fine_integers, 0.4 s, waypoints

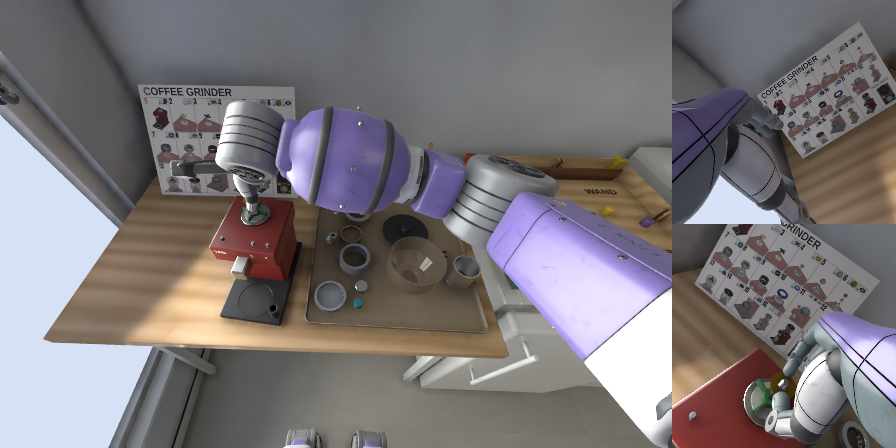R 426 170 215, -3 14 -99, 97 25 1, 11, tips 18 28 107, 18 64 109, 6 44 65, -10 43 57. L 359 449 410, 9 0 -100, -100 0 -9, 96, tips 15 12 123, 21 -106 124, 4 -106 125, -13 -107 122. Base. Head 1 51. Camera 77 2 580, 63 1 -78, 2 -100 0
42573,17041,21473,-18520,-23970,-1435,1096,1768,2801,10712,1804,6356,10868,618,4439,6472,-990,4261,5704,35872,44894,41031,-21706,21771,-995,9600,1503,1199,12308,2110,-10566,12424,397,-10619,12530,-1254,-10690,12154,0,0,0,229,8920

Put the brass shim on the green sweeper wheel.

42506,17111,20491,-18522,-23978,-1441,0,1804,3093,10518,1878,5823,10604,620,4438,6482,-988,4258,5712,35877,44892,41028,-21706,21772,-996,9600,1502,1198,12309,2111,-10565,12424,397,-10619,12530,-1255,-10691,12154,3,-2,0,226,8915
